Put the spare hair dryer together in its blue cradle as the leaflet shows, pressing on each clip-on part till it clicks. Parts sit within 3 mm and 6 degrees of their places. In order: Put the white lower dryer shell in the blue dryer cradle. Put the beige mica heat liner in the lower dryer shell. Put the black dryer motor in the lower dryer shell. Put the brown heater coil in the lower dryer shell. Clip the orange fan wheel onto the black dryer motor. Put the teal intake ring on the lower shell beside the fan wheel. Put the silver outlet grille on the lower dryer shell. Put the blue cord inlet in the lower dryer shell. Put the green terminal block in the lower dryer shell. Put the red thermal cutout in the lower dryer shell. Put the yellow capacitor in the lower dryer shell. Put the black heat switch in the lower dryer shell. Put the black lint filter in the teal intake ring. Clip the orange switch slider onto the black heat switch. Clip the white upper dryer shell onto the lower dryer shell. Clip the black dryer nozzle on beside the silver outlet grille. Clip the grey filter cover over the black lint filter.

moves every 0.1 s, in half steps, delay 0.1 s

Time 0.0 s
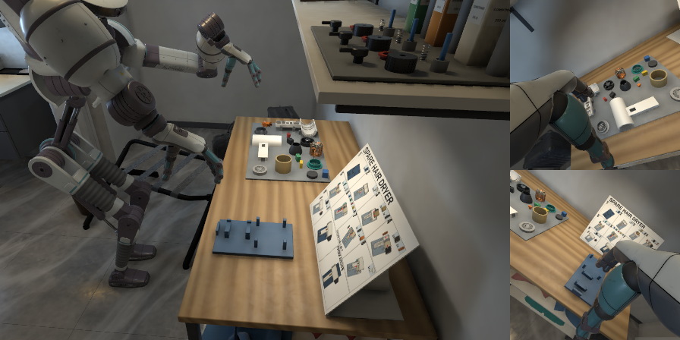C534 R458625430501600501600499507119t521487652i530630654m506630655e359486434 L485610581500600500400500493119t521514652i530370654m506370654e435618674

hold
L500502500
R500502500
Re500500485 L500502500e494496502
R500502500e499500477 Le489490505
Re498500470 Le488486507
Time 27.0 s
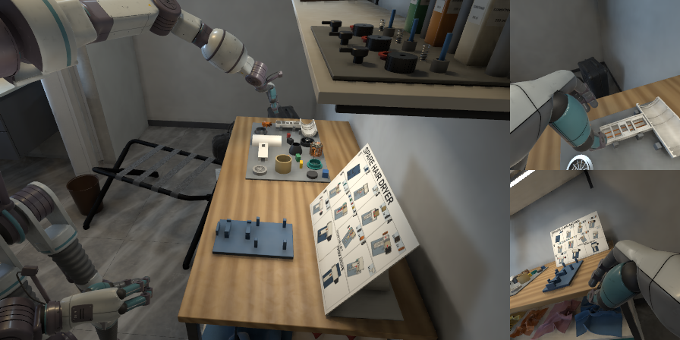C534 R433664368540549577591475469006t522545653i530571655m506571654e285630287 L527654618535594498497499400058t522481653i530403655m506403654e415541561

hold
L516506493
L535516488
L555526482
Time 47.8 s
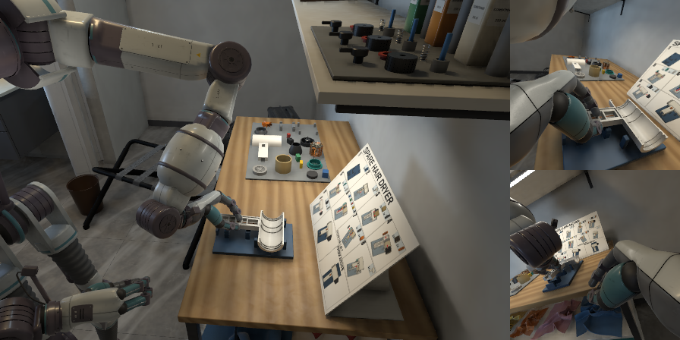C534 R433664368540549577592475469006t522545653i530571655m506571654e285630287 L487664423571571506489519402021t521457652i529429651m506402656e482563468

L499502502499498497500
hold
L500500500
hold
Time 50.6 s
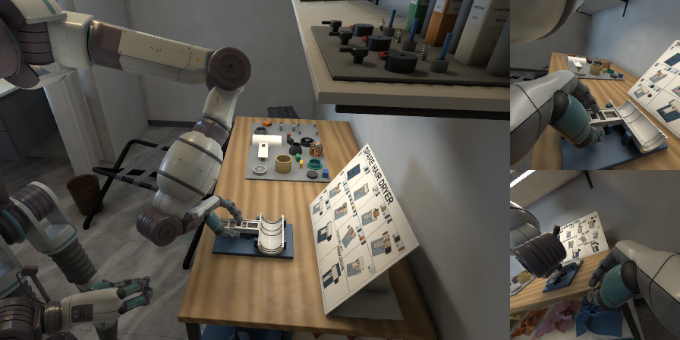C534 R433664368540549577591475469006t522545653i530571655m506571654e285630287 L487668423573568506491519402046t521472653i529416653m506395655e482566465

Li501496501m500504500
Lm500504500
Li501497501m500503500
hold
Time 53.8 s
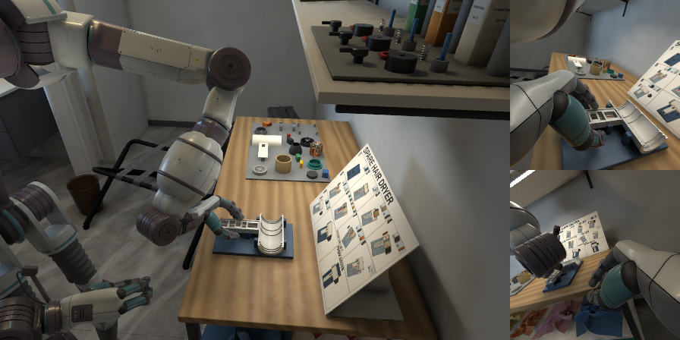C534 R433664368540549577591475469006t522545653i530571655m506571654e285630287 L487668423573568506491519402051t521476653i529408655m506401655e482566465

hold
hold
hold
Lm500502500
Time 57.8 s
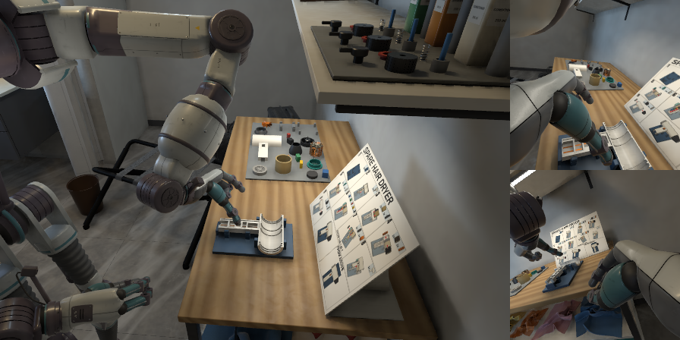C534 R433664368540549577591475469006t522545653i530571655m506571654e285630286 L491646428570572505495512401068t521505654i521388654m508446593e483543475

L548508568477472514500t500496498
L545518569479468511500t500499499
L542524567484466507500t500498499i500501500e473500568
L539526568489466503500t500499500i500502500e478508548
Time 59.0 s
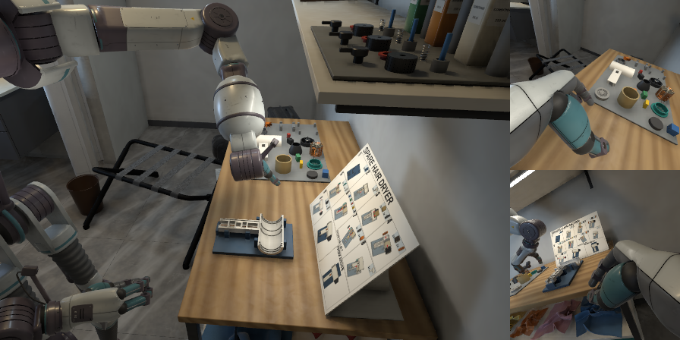C534 R433664368540549577591475469006t522545653i530571655m506571654e285630287 L512656475555574539563494423054t522493653i521392654m508446593e471545509

L517510573517470491500e502516497
L514512567517472491500
L510514553514476492500
L509516540510482495500
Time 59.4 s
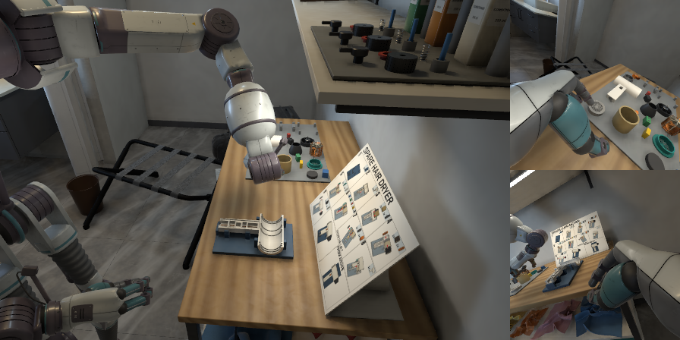C534 R433664368540549577592475469006t522545653i530571655m506571654e285630287 L515658491548565559579498438054t522493653i521391655m508446593e471549508

L505514526507490497500
hold
L500502500
hold
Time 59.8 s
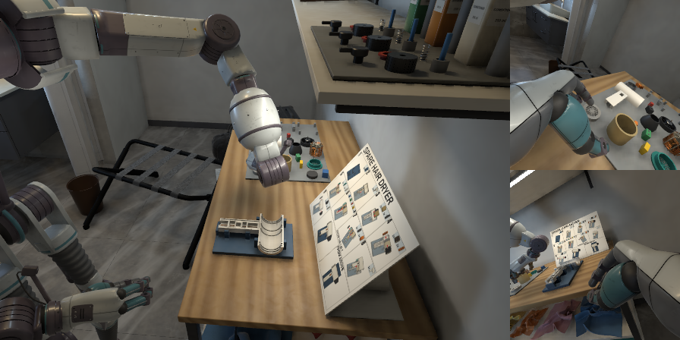C534 R433664368540549577591475469006t522545653i530571655m506571654e285630287 L516661497544560567584499446054t522493653i521391655m508446593e471552507

hold
L500500500
L501500503
L511504513
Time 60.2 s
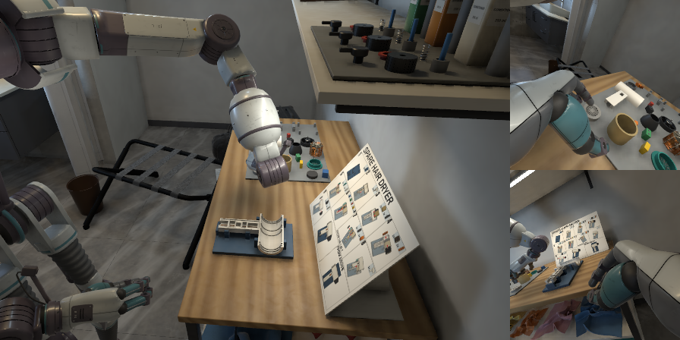C534 R433664368540549577591475469006t522545653i530571655m506571654e285630287 L516661497544560566584499445054t522493653i521391655m508446593e471552507

L524506531
L541512552502500501500
L552516566
L551520563e493520508
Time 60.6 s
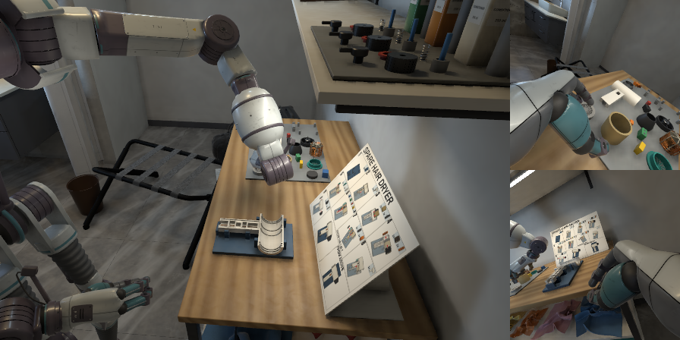C534 R433664368540549577591475469006t522545653i530571655m506571654e285630287 L521662503544560567584500446054t522493653i521391655m508446593e471553508

L544518552e490526508
L525524532
L512528514
L502528504
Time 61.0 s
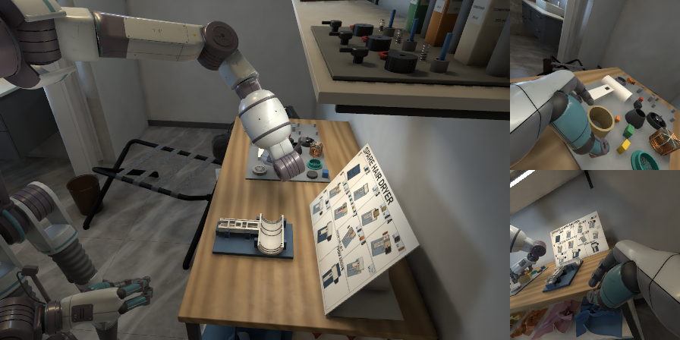C534 R433664368540549577591474469006t522545653i530571655m506571654e285630287 L530666514543560567584500446054t522493653i521391655m508446593e469557508

L500522500501500498500
hold
L501504498
L500500500
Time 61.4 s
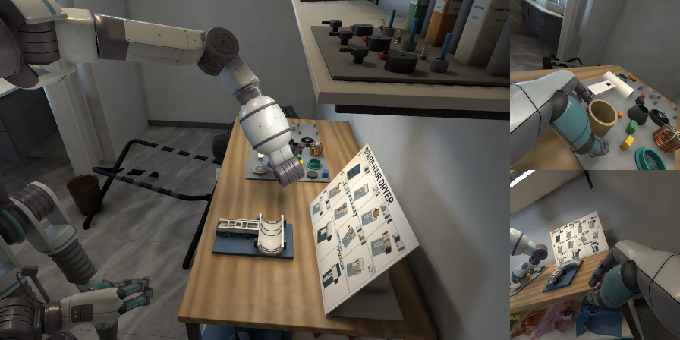C534 R433664368540549577591475469006t522545653i530571655m506571654e285630287 L530671515544560568584500446054t522493653i521391655m508446593e470561506

Lt500498500i500502500
Lt500494500i500505500
Li500505500
Lt500494500i500505500
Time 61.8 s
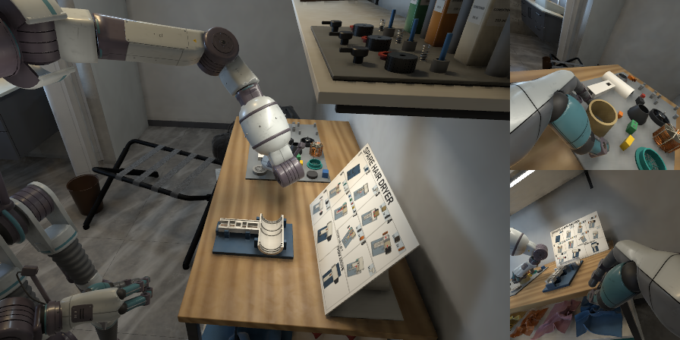C534 R433664368540549577591475469006t522545653i530571655m506571654e285630287 L530671515544560567584500446051t522491653i521393655m508446593e470561506

Lt500495500i500505500
Lt500496500i500505500
Lt500496500i500505500
Lt500496500i500505500
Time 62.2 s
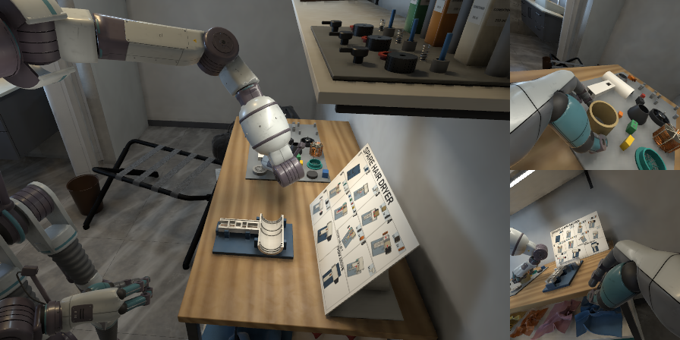C534 R433664368540549577591475469006t522545653i530571655m506571654e285630287 L530671515544560567584500446041t522484653i521399655m508446593e470561506

Lt500496500i500505500
Lt500501500i500501500
Lt500498500i501503500m500500499
Lt500494500i501507500m500501496
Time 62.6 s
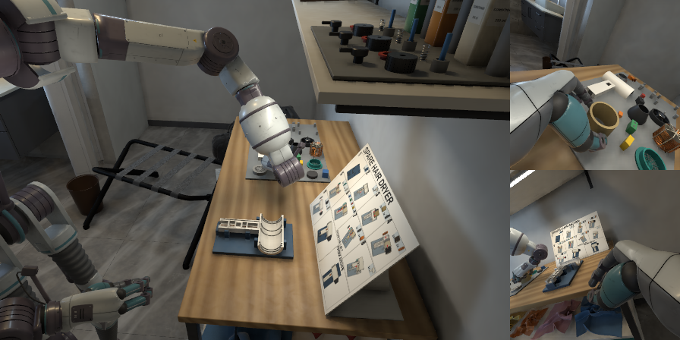C534 R433664368540549577591475469006t522545653i530571655m506571654e285630287 L530671515544560567584500446038t522483653i521402655m508446593e470561506

Lt500490499i501509499
Lm500500496
Lt501490499i501510499m500500496
L500494500m500500496
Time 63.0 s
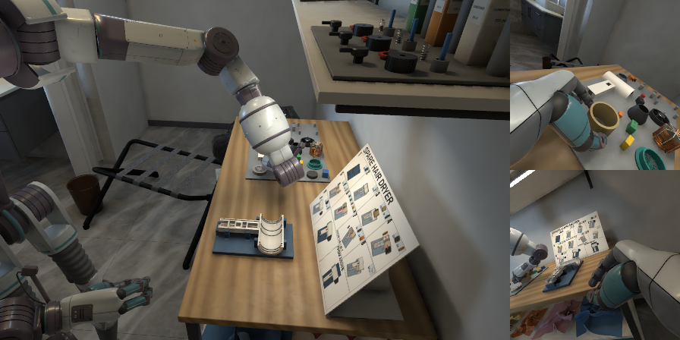C534 R433664368540549577591475469006t522545653i530571655m506571654e285630287 L530671515544560567584500446036t521481653i522403655m508446589e470561506

L500484500m500500496
L500476500m500500496
L500470500
L500468500m501500496
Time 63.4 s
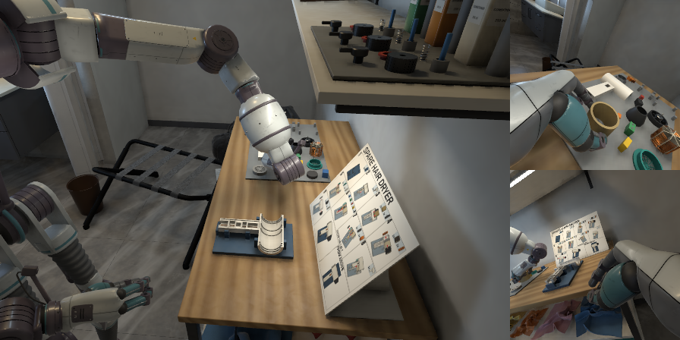C534 R433664368540549577591475469006t522545653i530571655m506571654e285630287 L530668515544560567584500446036t522481653i522404655m508446584e470559508

L500470500
L500480500
Lm500499498
hold
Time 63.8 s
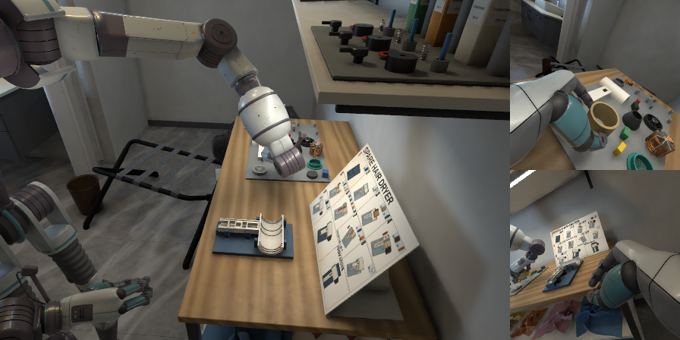C534 R433664368540549577591475469006t522545653i530571655m506571654e285630287 L530662515544560567584500446036t522481653i522404655m509446580e469555510

hold
L495484492495500501500
L488470481489498503500
L477464468480496507500
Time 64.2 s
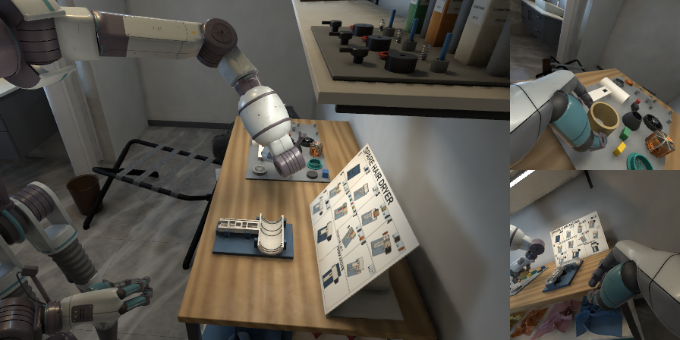C534 R433664368540549577592475469006t522545653i530571655m506571654e285630287 L530662514543561567584500446036t522481653i522404655m509445579e468555511

L468472455473494510500
L467476445468492511500
L466482440466492514500
L467486438464490513500e486482524
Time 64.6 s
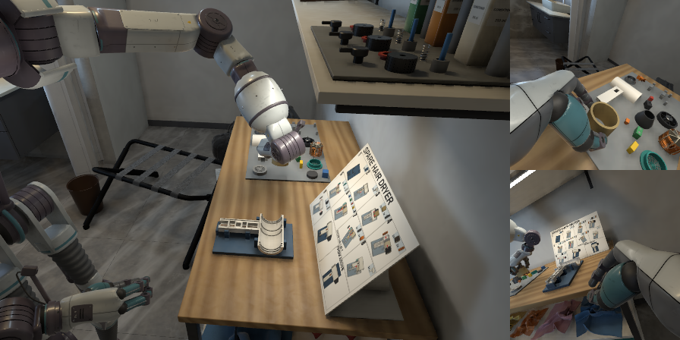C534 R433664368540549577591475469006t522545653i530571655m506571654e285630287 L524656505537574556586495450036t522481653i522404655m509445579e464549518

L468486437464490513500e488484521
L470486433464490513500e489488519
L473486428464492513500e490494513
L479486422462490512500e493496508
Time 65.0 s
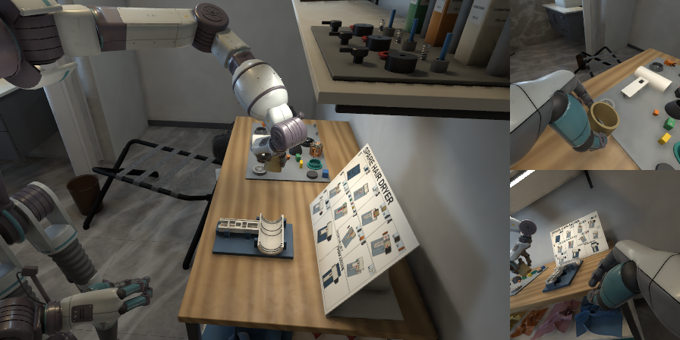C534 R433664368540549577592475469006t522545653i530571655m506571654e285630287 L515653488525590535590491458036t522481653i522404655m509445579e461546524

L485484416462490512500
L491484410464490513500
L496482405464490513500
L502484403462490512500
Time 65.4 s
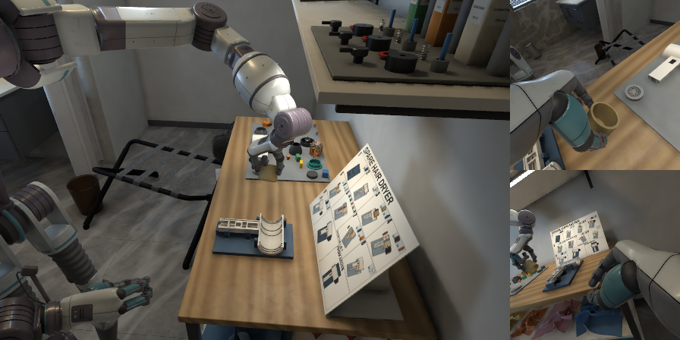C534 R433664368540549577592475469006t522545653i530571655m506571654e285630287 L512650472517597515593489466036t522481653i522404655m509445579e461546523

L505488403462490512500
L507490406462490512500e515508479
L506494408462490512500e515510479
L505498414462490512500
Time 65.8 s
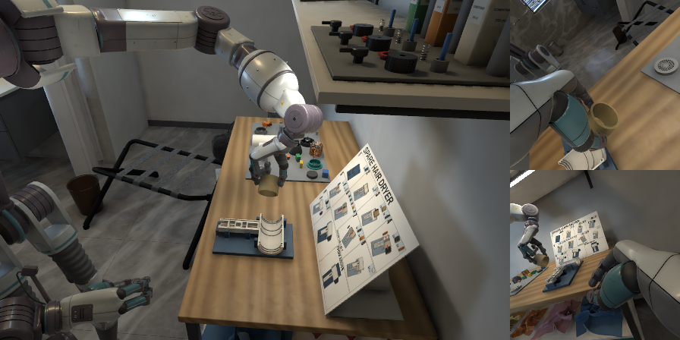C534 R433664368540549577591475469006t522545653i530571655m506571654e285630287 L513647451508599490597490476036t522481653i522404655m509445579e464547519

L504502416462490512500
L503506420462490512500
L502512422463490511500
L503518425463490511500
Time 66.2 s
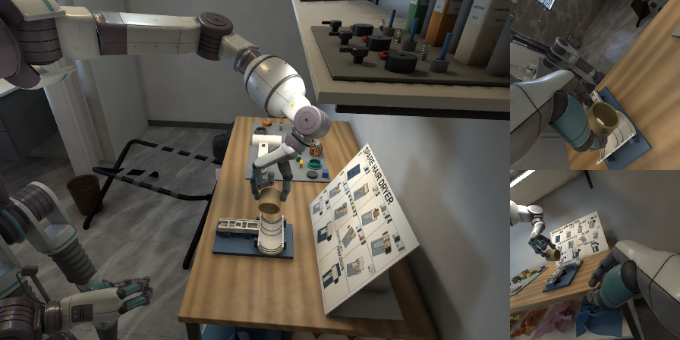C534 R433664368540549577591475469006t522545653i530571655m506571654e285630287 L513647432501594466599494485036t522481653i522404655m509445579e467552515

L502526431466490510500
L500538449474492508500
L500546465481496505500
L500546484e503524483
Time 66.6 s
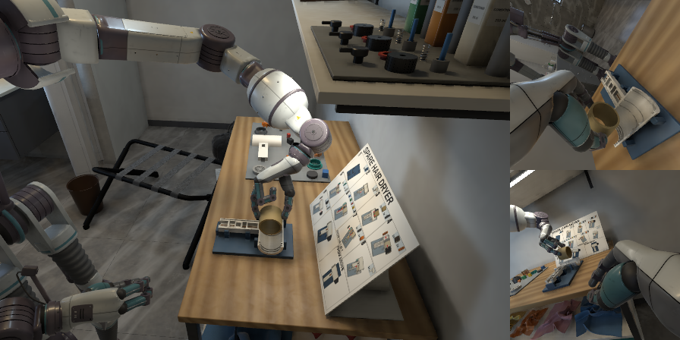C534 R433664368540549577592475469006t522545653i530571655m506571654e285630287 L513652417497584446600499492036t522481653i522404655m509445579e468560510

L500538496
L501520498
hold
hold
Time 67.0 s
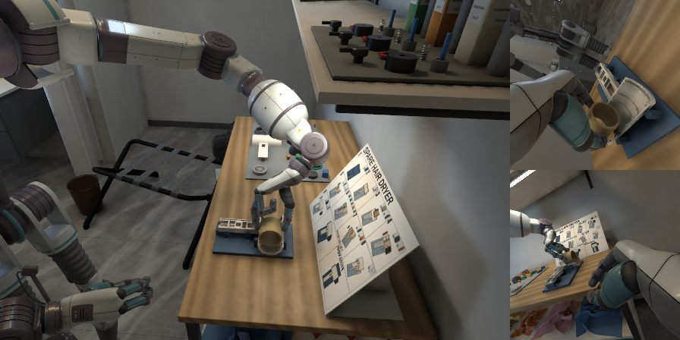C534 R433664368540549577591475469006t522545653i530571655m506571654e285630287 L513659415496582442600500493036t522481653i522404655m509445579e469564508

hold
L502504508497500501500
L503506514
L504506516497500501500
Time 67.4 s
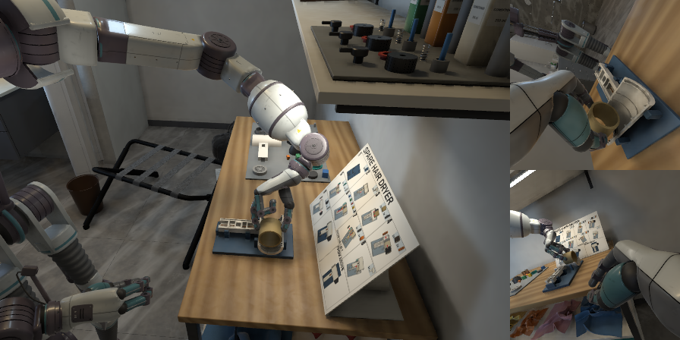C534 R433664368540549577591475469006t522545653i530571655m506571654e285630287 L513660415496581442600499493036t522481653i522404655m509445579e468564508

L504504512496500500500
L503502507
hold
hold
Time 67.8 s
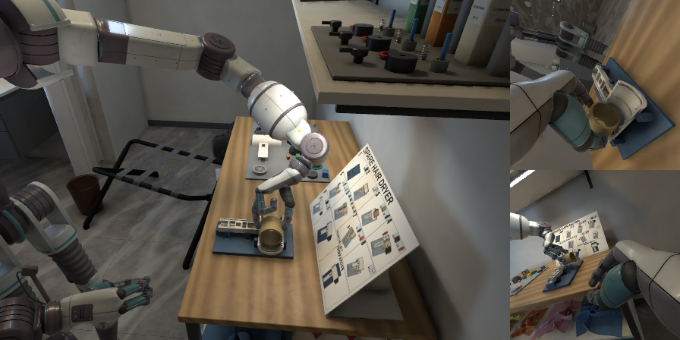C534 R433664368540549577592475469006t522545653i530571655m506571654e285630287 L514661418496580440600499493036t522481653i522404655m509445579e468565509

hold
hold
L500502500
L500506500
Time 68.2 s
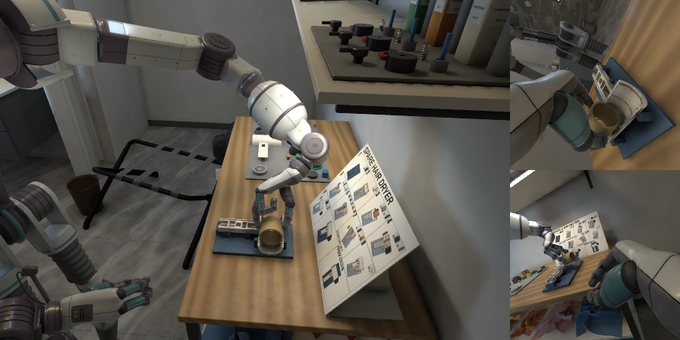C534 R433664368540549577591475469006t522545653i530571655m506571654e285630287 L514661418496580440600499493036t522481653i522404655m509445579e468565509

L500510500
L500514500
L500516500
L499516502
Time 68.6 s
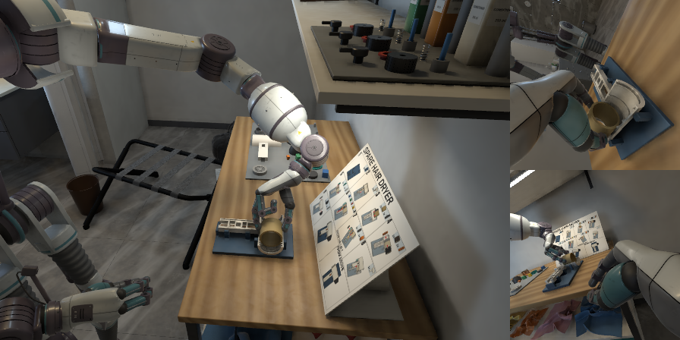C534 R433664368540549577591475469006t522545653i530571655m506571654e285630287 L514663418496580440600499493036t522481653i522404655m509445579e468566508

L499512502
L500508500
hold
hold
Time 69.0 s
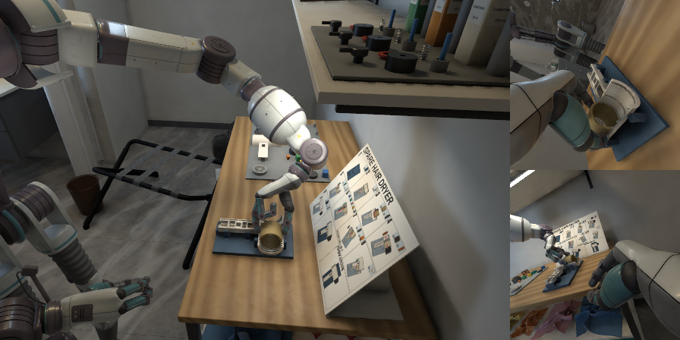C534 R433664368540549577591475469006t522545653i530571655m506571654e285630287 L514665418496580440600499493036t522481653i522404655m509445579e468567507

Lt501492499i501507499m500499500
Lt500497500i500502500m500499500
Lt500501500i500499500m500501500
Lm500501500
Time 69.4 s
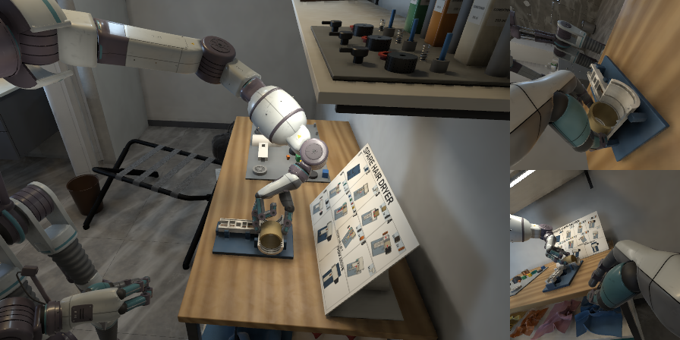C534 R433664368540549577591475469006t522545653i530571655m506571654e285630287 L514665418496580440600499493037t522481653i521403655m509444579e468567507

Lt500501500i500499500
Lt500501500
Lt500503500i500497500
Lt500507500i500493500m500500504
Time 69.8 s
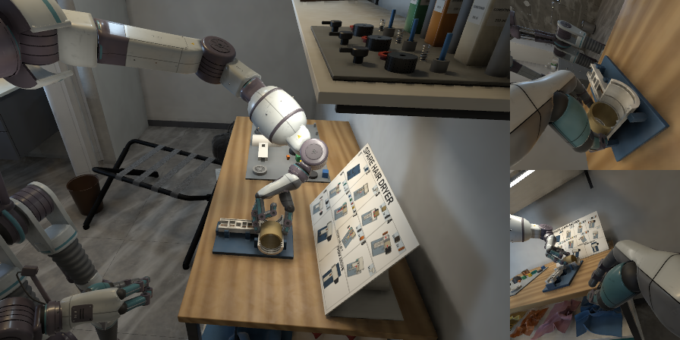C534 R433664368540549577591475469006t522545653i530571655m506571654e285630287 L514665418496580440600499493039t521483653i521402655m509445579e468567507

Lt500508500i500492500m500500507
Lt500505500i500495500m499499509
Lm499500508
Lm500500507
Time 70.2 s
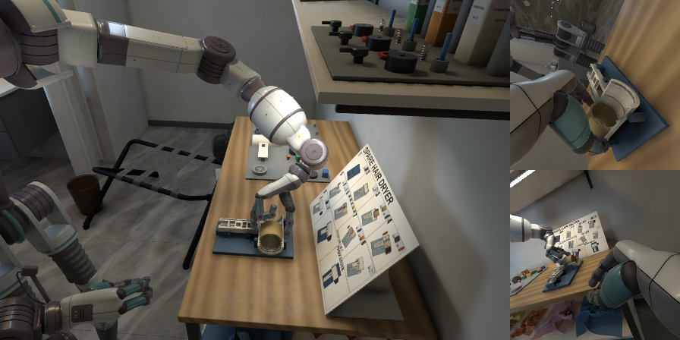C534 R433664368540549577591475469006t522545653i530571655m506571654e285630287 L514665418496580440600499493050t521490653i521394655m509445586e468567507

hold
hold
Lm500500501
hold
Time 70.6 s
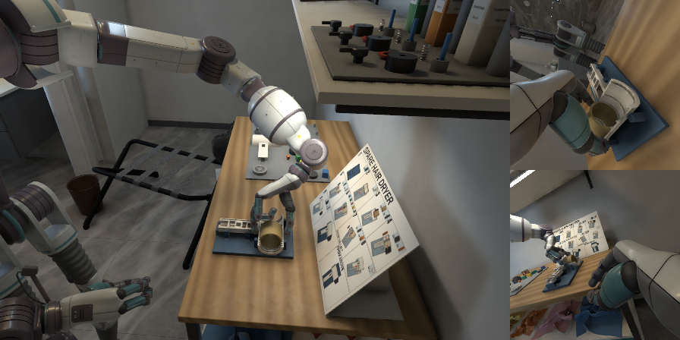C534 R433664368540549577591475469006t522545653i530571655m506571654e285630287 L514665418496580440600499493050t521491653i521394655m509445592e468567507

L500498500
L500488500
L501474503
L502460515504502498500
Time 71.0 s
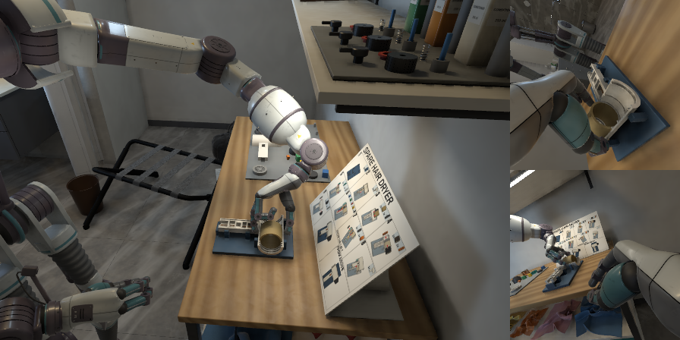C534 R433664368540549577591475469006t522545653i530571655m506571654e285630287 L514664418496580440600499493050t521491653i521394655m509446593e468567508

L505454531508506495500t500501500i500498500
L509460559513512489500t500502500i500497500
L513474587521516485500e490456532
L518484602525520482500e488458532
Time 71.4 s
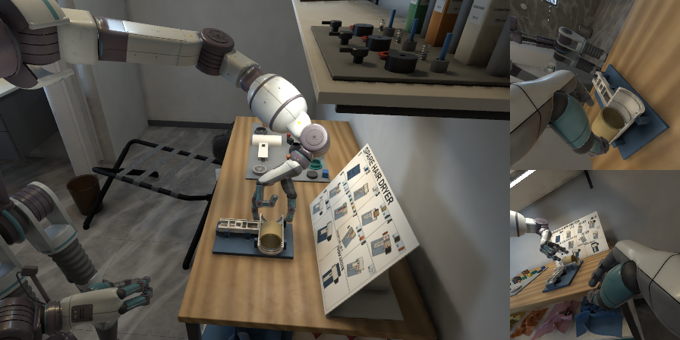C534 R433664368540549577591475469006t522545653i530571655m506571654e285630287 L515656425497583444599495488052t521491653i521393655m509446593e466561513

L519490605525520482500e486464531
L518498606525520482500
L519500605527520481500
L519502605527520481500
